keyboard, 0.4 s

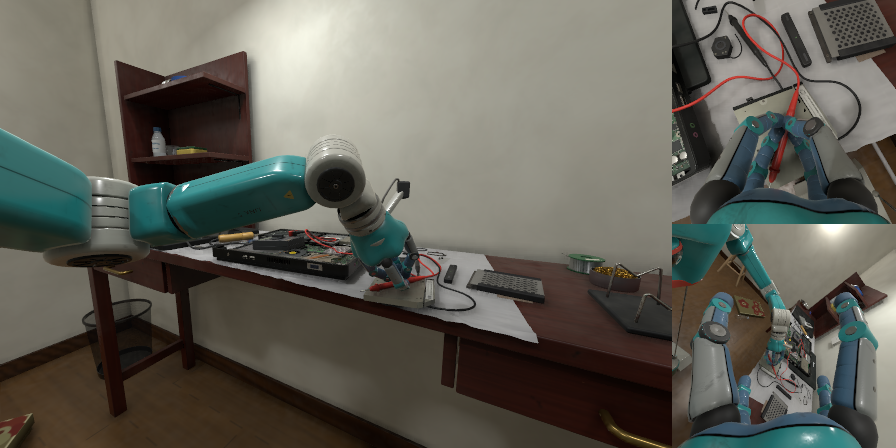R 273 -153 170, -93 21 31, 32 2 95, 126, tips 0 -73 123, 72 0 123, 0 72 123, -72 0 123. L 105 147 407, 50 75 43, 86 -46 -21, 0, tips 0 5 123, 8 0 124, 0 -8 123, -15 0 123. Camera 897, 0 16 99, 100 0 0

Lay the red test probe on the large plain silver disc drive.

L> r1 z6 thumb 0 11 1 index 12 0 2 middle 0 -12 2 ring -8 0 1
